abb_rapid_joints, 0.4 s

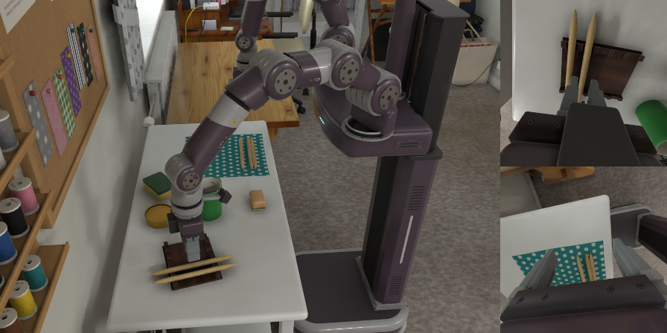R joints 14 17 29 119 0 15 -103, 341 -257 111, -1 0 -100, -100 1 1, 94. L joints 27 55 19 62 0 45 -14, 516 416 63, 0 0 -100, 21 -98 0, 20. Torso joints 728. Base. Camera 434 1219 833, -6 -83 -56, -100 7 -1
T_ROB_R: MoveAbsJ [13.7,17.2,28.9,119.0,-0.4,15.2,-102.9], vmax, fine, tool0;
T_ROB_R: g_MoveTo 94.0;
T_ROB_L: MoveAbsJ [26.5,54.7,18.7,61.6,0.0,44.9,-14.5], vmax, fine, tool0;
T_ROB_L: g_MoveTo 20.5;
Set_torso [727.7];
Set_base [0.0,0.0,0.0];

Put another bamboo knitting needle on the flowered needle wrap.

T_ROB_R: MoveAbsJ [13.7,17.2,28.9,119.0,-0.6,15.3,-102.8], vmax, fine, tool0;
T_ROB_L: MoveAbsJ [26.8,55.7,18.8,61.0,-0.3,43.9,-13.9], vmax, fine, tool0;
Set_base [-0.2,0.1,0.0];
